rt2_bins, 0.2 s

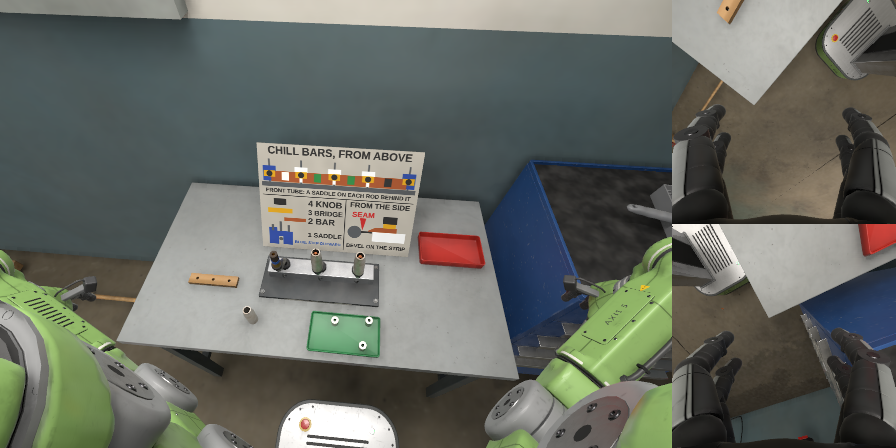R 334 -460 1021, -1 0 -100, 92 -40 -1, 110, tips 18 -64 148, 18 62 149, -18 62 149, -18 -62 149. L 241 520 1019, 0 0 -100, -76 -65 0, 126, tips 18 74 147, 18 -74 146, -18 -74 146, -18 74 147. Base. Head 5 55. Camera 103 6 1654, 57 5 -82, 9 -100 0

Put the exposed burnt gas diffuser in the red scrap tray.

0 153 148 129 127 128 151 58 128 126 127 128 134 126 128 134 126 128 122 126 128 128 128 128 128 128 0 128 128 128 128 128 128 128 128 128 128 128 128 128 128 128 128 128
